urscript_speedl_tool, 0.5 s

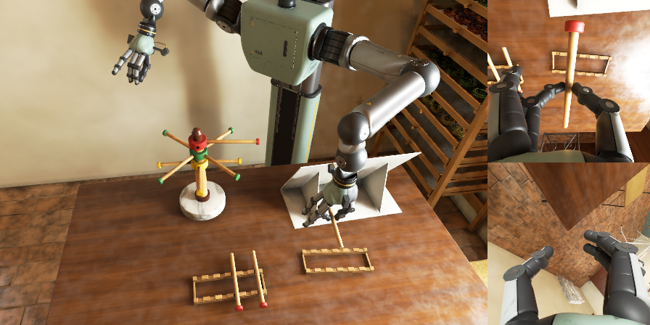R -359 633 1105, -29 87 -40, -23 -47 -85, 48, tips 0 -34 145, 23 32 146, 0 31 147, -23 102 129. L 278 820 656, 0 100 0, 100 0 6, 6, tips 0 13 144, 23 -78 145, 0 -11 146, -23 -84 143. Base. Camera 1036, 1 68 73, 100 -2 0

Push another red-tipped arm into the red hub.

speedl(in_tool([0.000, 0.000, 0.000, 0.00, 0.00, 0.00]), a=5) # right
rq_move(159) # right
set_thumb([0.000, 0.000, 0.000]) # right
set_index([0.000, 0.000, 0.000]) # right
set_middle([0.000, 0.000, 0.000]) # right
set_ring([0.000, 0.000, 0.000]) # right
speedl(in_tool([0.087, -0.118, -0.205, 0.01, -0.01, -0.02]), a=5) # left
rq_move(255) # left
set_thumb([0.000, 0.000, 0.000]) # left
set_index([0.000, 0.000, 0.000]) # left
set_middle([0.000, 0.000, 0.000]) # left
set_ring([0.000, 0.000, 0.000]) # left
set_base([0.000, 0.000, 0.000])
